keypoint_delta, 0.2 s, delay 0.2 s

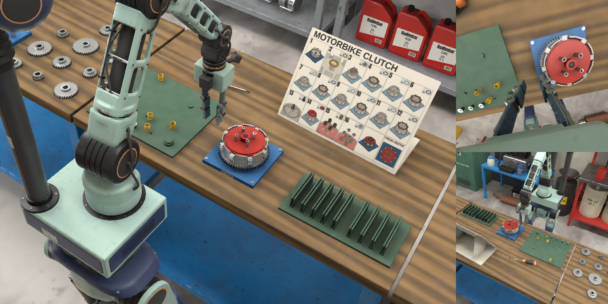R 6 1103 1207, 1 100 0, 84 -1 -54, 33. Base. Camera 2113, 3 72 69, 100 -5 0

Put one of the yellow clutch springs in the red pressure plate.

R416519542499499500499500499 B500500500
